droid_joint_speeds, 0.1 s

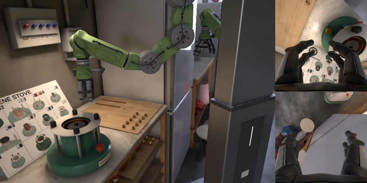R joints 14 -21 88 50 108 162 3, 466 -295 318, 0 0 -100, 0 100 0, 126, tips 18 -74 147, 18 74 147, -18 74 147, -18 -74 147. L joints 69 -1 41 76 114 155 26, 233 595 224, 0 1 -100, -94 33 0, 39, tips 19 28 147, 18 -27 146, -18 -28 146, -18 28 146. Torso joints 843. Base. Camera -659 726 542, 87 -37 -33, -41 -91 -4

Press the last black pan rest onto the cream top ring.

[0.00, -0.01, 0.01, 0.00, 0.00, 0.00, 0.00, 0.00, 0.000, 0.000, 0.000, 0.000, 0.000, 0.000, 0.000, 0.000, 0.000, 0.000, 0.000, 0.000, -0.40, -0.26, -0.11, 0.38, -0.01, 0.01, 0.39, 0.69, 0.000, 0.000, 0.000, 0.000, 0.000, 0.000, 0.000, 0.000, 0.000, 0.000, 0.000, 0.000, 0.000, 0.000, 0.000, 0.00]
